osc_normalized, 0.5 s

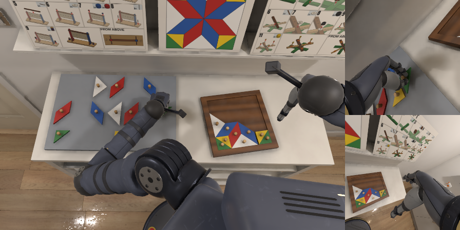R 433 86 465, 0 0 -100, 100 0 0, 96, tips 15 -12 123, 21 106 124, 4 106 125, -13 107 122, -28 104 102. L 338 463 55, 0 0 -100, -87 -50 0, 5, tips 16 -35 125, 24 -54 125, 6 -58 126, -9 -40 63, -21 -39 57. Base. Camera -24 141 1057, 33 25 -91, 65 -76 3

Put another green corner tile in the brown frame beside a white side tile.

[0.000, 0.000, 0.000, 0.000, 0.000, 0.000, -1.00, 0.000, 0.000, 0.000, 0.000, 0.000, 0.000, 0.000, 0.000, 0.000, 0.000, 0.000, 0.000, 0.000, 0.000, 0.000, 0.284, -0.231, 0.120, 0.002, -0.004, 0.065, 1.00, 0.000, 0.000, 0.000, 0.000, 0.000, 0.000, 0.000, 0.000, 0.000, 0.000, 0.000, 0.000, 0.000, 0.000, 0.000, 0.000, 0.000, 0.000]
